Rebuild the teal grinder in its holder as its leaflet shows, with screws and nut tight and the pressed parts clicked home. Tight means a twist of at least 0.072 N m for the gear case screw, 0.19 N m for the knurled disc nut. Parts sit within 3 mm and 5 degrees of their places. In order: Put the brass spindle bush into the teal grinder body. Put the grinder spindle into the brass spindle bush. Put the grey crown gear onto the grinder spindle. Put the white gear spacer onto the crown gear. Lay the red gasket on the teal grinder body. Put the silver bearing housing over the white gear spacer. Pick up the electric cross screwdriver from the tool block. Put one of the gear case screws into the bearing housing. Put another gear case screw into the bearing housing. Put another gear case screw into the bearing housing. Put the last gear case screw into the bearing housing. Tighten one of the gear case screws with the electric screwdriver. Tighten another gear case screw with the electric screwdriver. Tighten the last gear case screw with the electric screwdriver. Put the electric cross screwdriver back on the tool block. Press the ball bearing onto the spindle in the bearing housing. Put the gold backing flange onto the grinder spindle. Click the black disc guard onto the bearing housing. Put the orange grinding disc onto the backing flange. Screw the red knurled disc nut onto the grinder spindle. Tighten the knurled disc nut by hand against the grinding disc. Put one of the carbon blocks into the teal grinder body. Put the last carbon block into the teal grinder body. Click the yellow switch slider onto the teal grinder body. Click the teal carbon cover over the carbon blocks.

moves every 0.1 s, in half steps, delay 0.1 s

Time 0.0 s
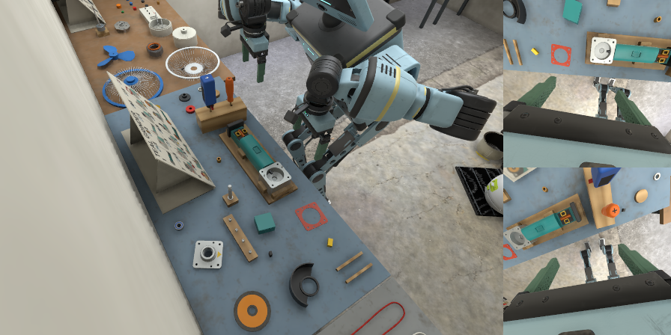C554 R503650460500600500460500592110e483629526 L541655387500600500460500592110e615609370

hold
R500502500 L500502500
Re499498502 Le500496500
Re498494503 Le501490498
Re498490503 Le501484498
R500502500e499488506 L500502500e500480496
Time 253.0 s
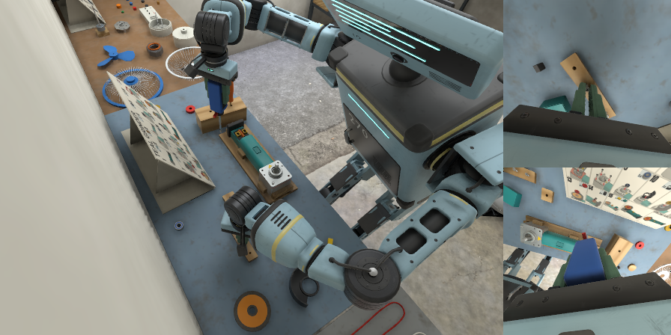C554 R477649423500600500411500545042e499617493 L498710337500600500403500523008e558643291

L501486498
L500482500
L502470505
L504458509
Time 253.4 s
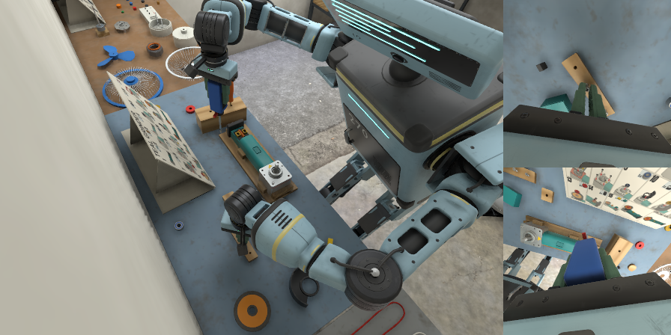C554 R477649423500600500411500545042e499617493 L498708337500600500403500523008e559642290

L507446516
L512442523
L520446534
L529454542
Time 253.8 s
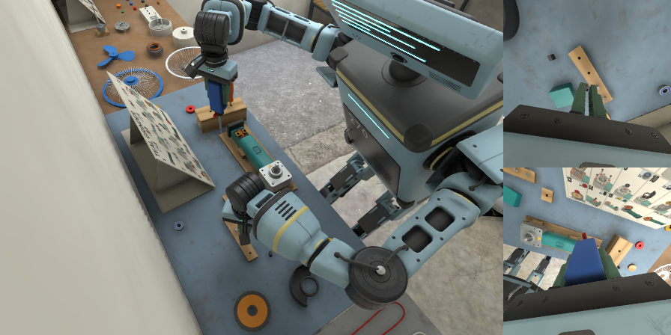C554 R477649423500600500411500545042e499617493 L499697340499600500403499523008e558637290

L541464550
L548474557e492480509
L551480561
L554482563
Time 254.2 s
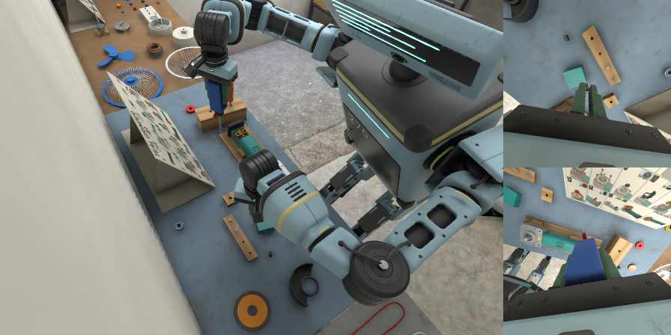C554 R477649423500600500411500545042e499617493 L507689350499600500403499523008e557633291

L555488565
L554490567
L550494570
L548496570
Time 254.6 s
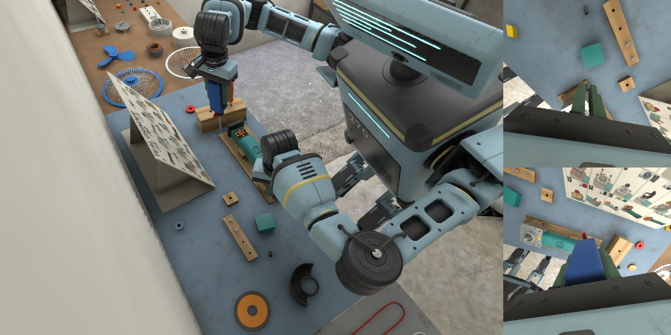C554 R477649423500600500411500545042e499616493 L519686365499600500403499523008e554631296

L545500571
L541504569
L536508559
L529512546
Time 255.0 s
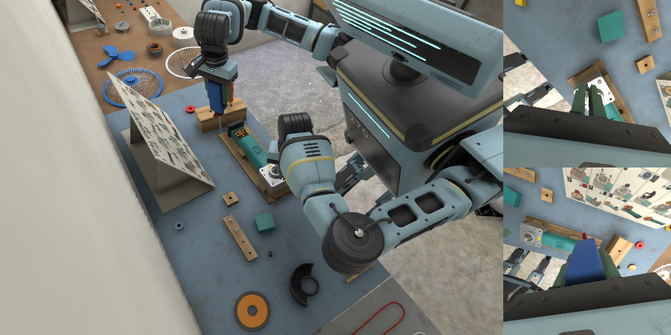C554 R477649423500600500411500545042e499616493 L529686380499600500403499523008e548632305

L521518532
L512520520
L504520509
L499516502
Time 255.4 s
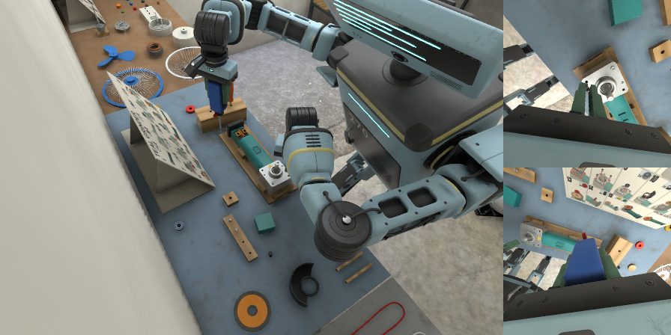C554 R477649423500600500411500545042e499616493 L534689387500600500403500523008e546634311

L498512499
L501508498
hold
hold
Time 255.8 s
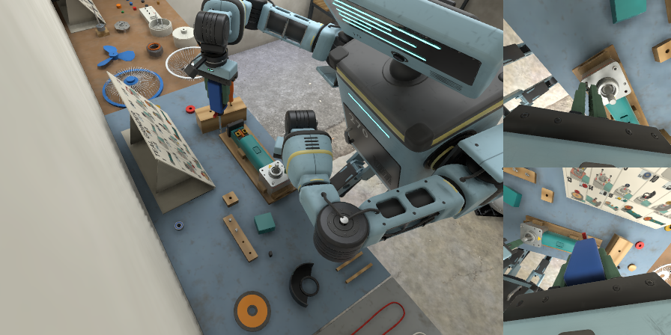C554 R477649423500600500411500545042e499616493 L533692388500600500403500523008e546636312

L500500500
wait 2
L500502500
hold
L500504500
L500506500
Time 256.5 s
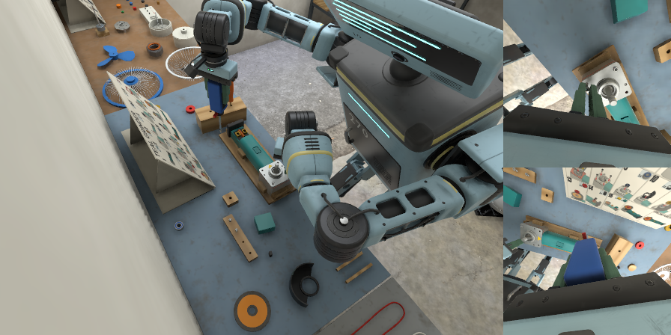C554 R477649423500600500411500545042e499616493 L533692388500600500403500523008e546636311

L499506497
L499504497
L500506500
L500508500
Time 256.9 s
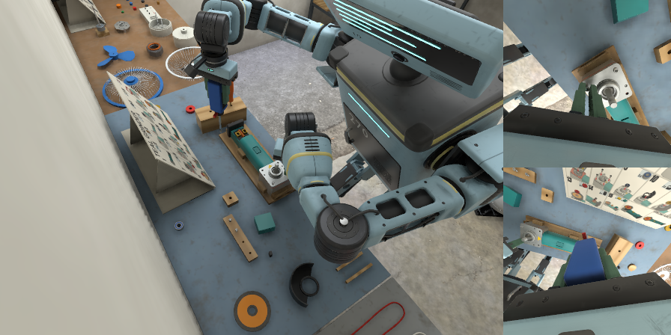C554 R477649423500600500411500545042e499616493 L533693387500600500403500523008e546637311

L500498500
hold
hold
hold
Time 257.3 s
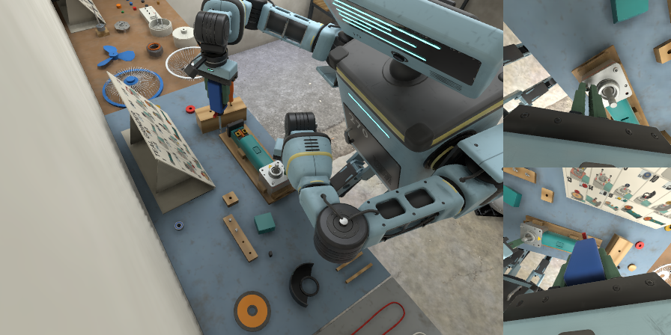C554 R477649423500600500411500545042e499616493 L533693387500600500403500523008e546637311

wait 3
L500502500
hold
L500504500
L500504500
L501506498
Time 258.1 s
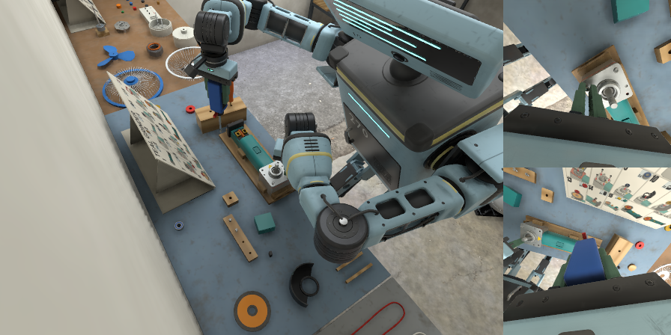C554 R477649423500600500411500545042e499616493 L533694387500600500403500523008e546637311

hold
L502504501
L502506501
L502506501
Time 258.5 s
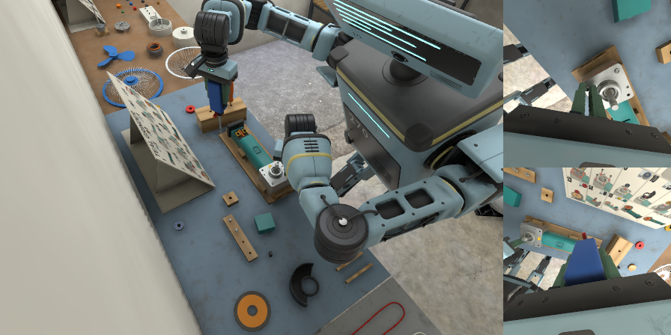C554 R477649423500600500411500545042e499616493 L534695388500600500403500523008e546637311

L500506500
L502506501
L502506501
L500506500
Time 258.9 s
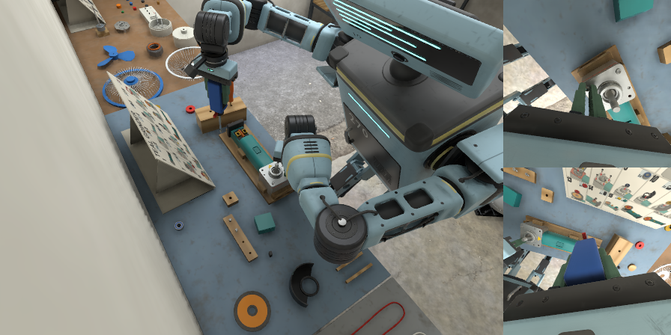C554 R477649423500600500411500545042e499616493 L534696388500600500403499523008e546638312

L501506498
L500500500
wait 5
L500500500500500500507
hold
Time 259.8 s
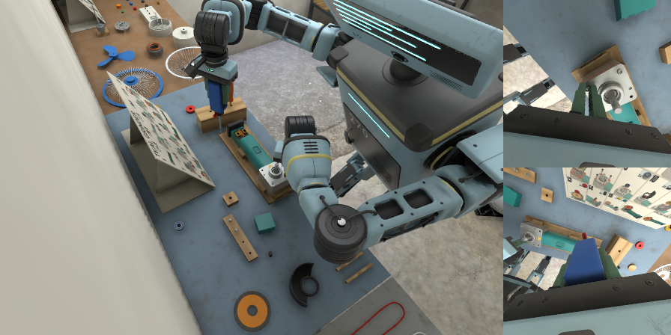C554 R477649423500600500411500545042e499616493 L534697388500600500403500523008e546639312

hold
hold
L501500498
hold
hold
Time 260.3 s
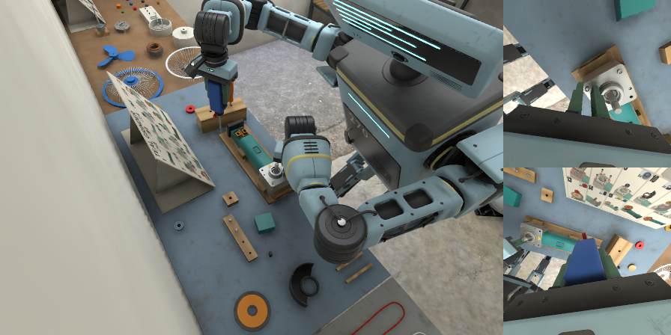C554 R477649423500600500411500545042e499616493 L534697388500600500403500523015e546639312

L500496500
L500490500
L499484497
L499478490500500500504
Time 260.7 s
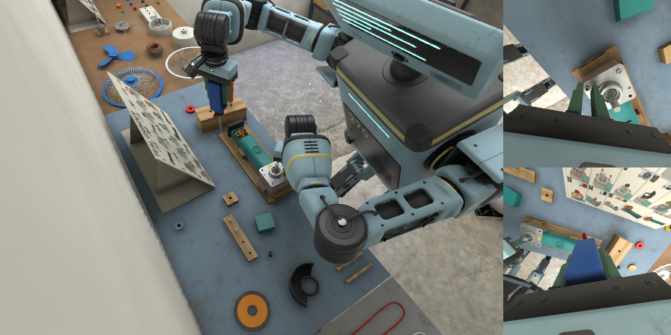C554 R477649423500600500411500545042e499616493 L534695388500600500403500523015e546638312

L497472477
L495468465
L483470452
L471474440
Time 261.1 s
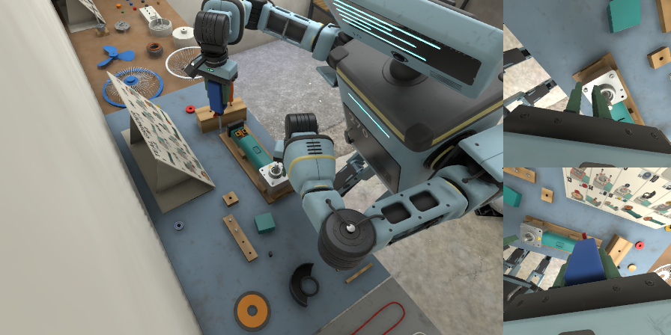C554 R477649423500600500411500545042e499616493 L533690383499600500403499523019e548635307

L456482436
L446492440
L436502443
L427510446
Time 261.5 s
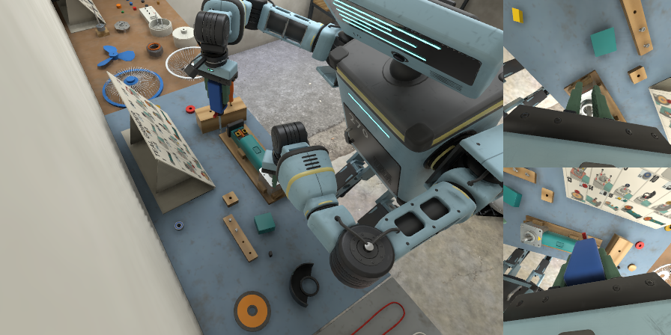C554 R477649423500600500411500545042e499616493 L522686369500600500403500523019e552632298

L425516449
L427522450
L430528449
L433534448
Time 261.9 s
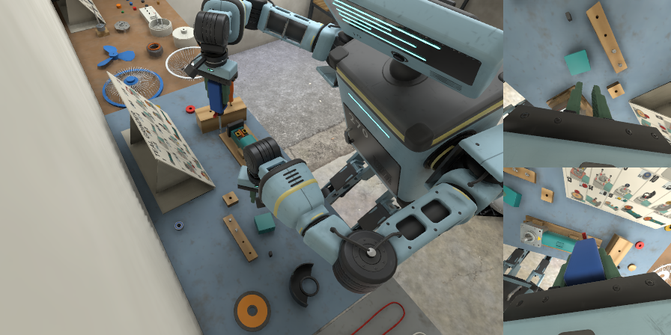C554 R477649423500600500411500545042e499616493 L507690357500600501403500523019e553634296

L441538451
L453540457
L468542466
L480542475
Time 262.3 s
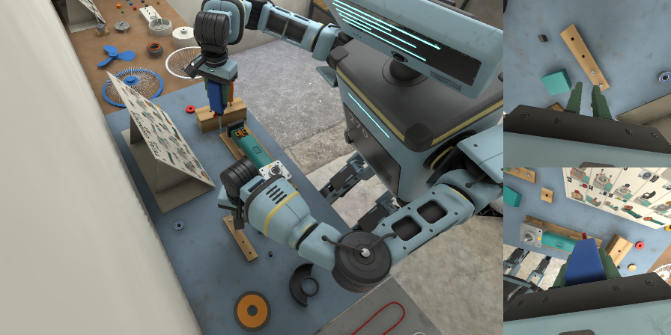C554 R477649423500600500411500545042e499616493 L495698347500600500403500523019e553637297

L490534485
L494524494
L500514500
L502508501
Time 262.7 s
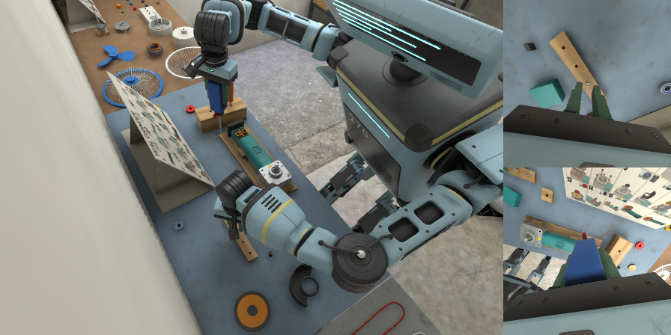C554 R477649423500600500411500545042e499616493 L493705345500600500403500523019e553641298

hold
hold
L500500500
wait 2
L500502500
L499506502
L497510501
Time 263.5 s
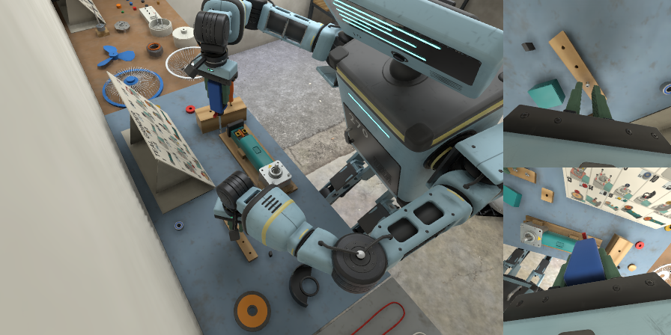C554 R477649423500600500411500545042e499616493 L493706345500600500403500523019e553642298

L498514499
L500516500
L501514503
L501510503
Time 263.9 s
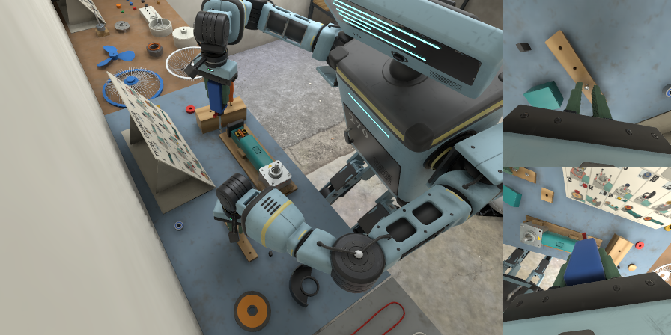C554 R477649423500600500411500545042e499616493 L492709345500600500403500523019e553643299

L500508500
hold
hold
hold
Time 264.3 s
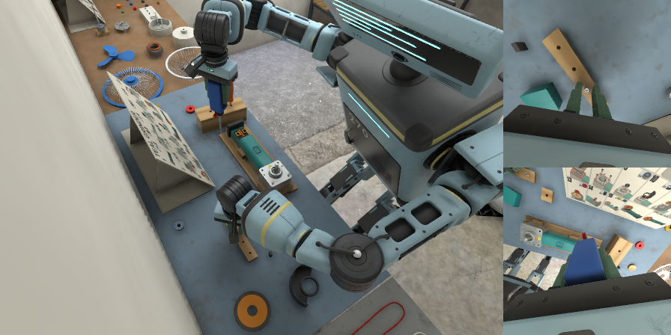C554 R477649423500600500411500545042e499616493 L492710345500600500403500523019e553644299

L502500501500500500496
hold
L501500498500500500496
hold
